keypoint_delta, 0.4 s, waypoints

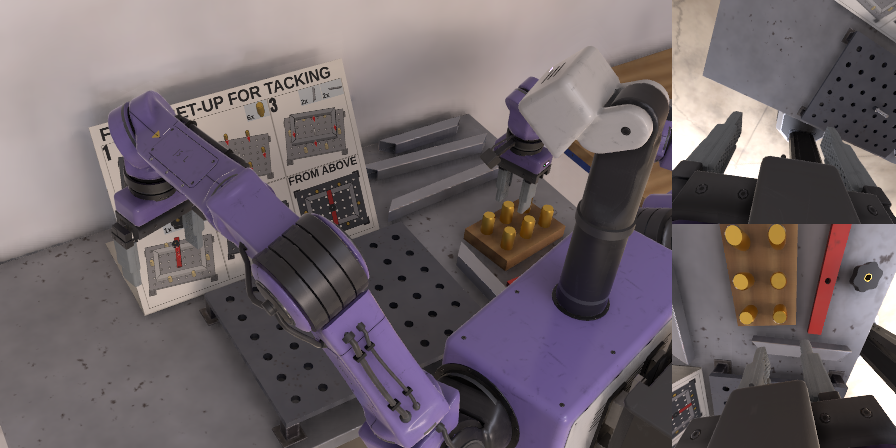R 361 1064 1277, 0 100 -1, 74 -1 -67, 38. L -207 850 883, 0 100 0, 69 0 72, 94. Base. Camera 1226, 2 66 75, 100 -3 0

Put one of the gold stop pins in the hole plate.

R511620516507500509494501497 L500500500 B500500500
